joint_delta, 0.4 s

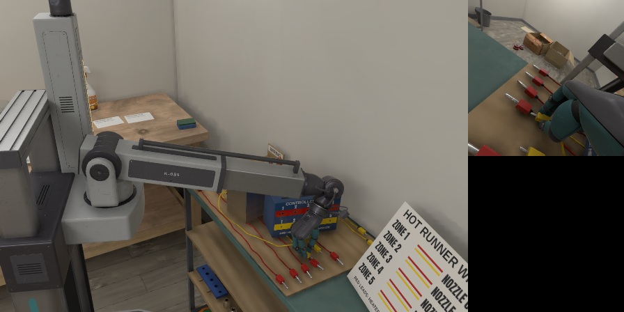R joints 5 80 232 -20 -110 156, 662 -127 879, 7 -10 -99, -94 -35 -3, 6, tips 9 35 122, 23 55 121, 6 57 124, -8 29 65, -17 31 57. Torso joints 704. Base. Camera 254 -1260 1884, 13 87 -48, 99 -14 1

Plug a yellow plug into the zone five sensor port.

R506500503494503496494t513545471i496478489m498476486r500500499l500500501 B500500500
